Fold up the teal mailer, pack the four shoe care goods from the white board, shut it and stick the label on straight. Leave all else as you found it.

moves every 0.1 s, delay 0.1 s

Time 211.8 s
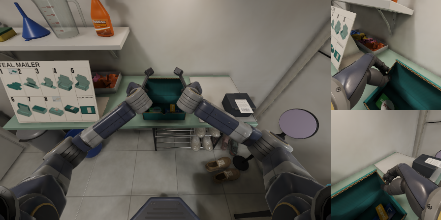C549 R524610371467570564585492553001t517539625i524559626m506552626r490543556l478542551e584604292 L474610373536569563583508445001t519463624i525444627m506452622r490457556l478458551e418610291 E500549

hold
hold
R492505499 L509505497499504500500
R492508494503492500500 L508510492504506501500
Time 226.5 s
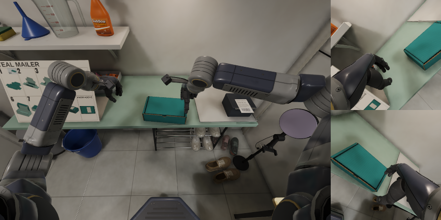C549 R525608347499599488501512599075t515502624i523592626m506592625r490541566l478539559e598551296 L444606356503600509474509404024t515473625i524433626m506433625r490460566l479461560e398605278 E500549

R530487501494501500500
R514494500497501500500
hold
hold
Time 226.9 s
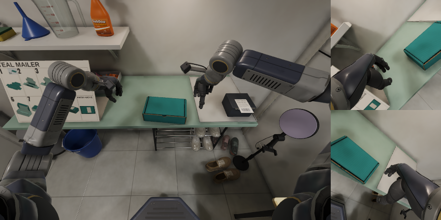C549 R537603348498598479503521598075t515502624i523592626m506592625r490541566l478539559e604549290 L444606356503600509474509404024t515473625i524433626m506433625r490460566l479461560e398605278 E500549

hold
Lt500503500i500496500m500499500
Lt499518502i501478500m500487501r499500503l500500502
Lt498538498i499455493m500466498r498488532l500499518
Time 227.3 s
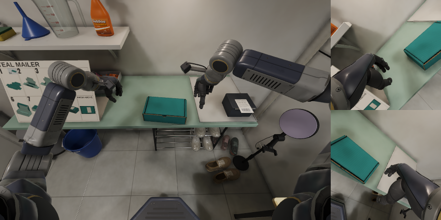C549 R537603348499598479503521598075t515502624i523592626m506592625r490541566l478539559e604549290 L444606356503600509474509404025t515473625i524433626m506433625r490460566l479461560e398605278 E500549

Lt499552488i498449485m499450490r495452549l496477541
Lt499545482i497459482m498450482r496417536l492435537
Lt499529484r499425511l488419509
Lt501513489i499490493l491436485
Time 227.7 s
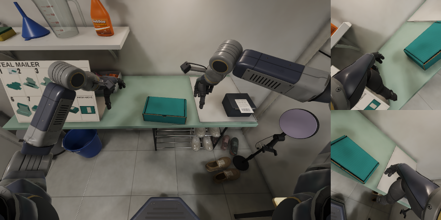C549 R537603348499598479503521598075t515502624i523592626m506592625r490541566l478539559e604549290 L444606356503600509474509404096t514523617i522380614m506385618r486419615l475441601e398605278 E500549

Lr502484493l499474484
Lt502502497m500498499r501491495l502492492
Re501506501 Ll502496495
Re500517504
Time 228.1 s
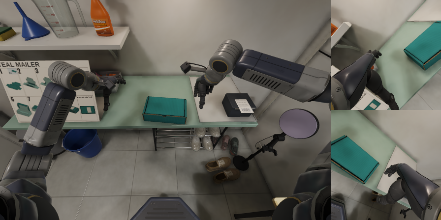C549 R537603348499598479503521598075t515502624i523592626m506592625r490541566l478539559e604549290 L444606356503600509474509404096t515536606i521370607m504370608r488373607l469378588e398605278 E500549

Re499521505
Re500516503
hold
hold
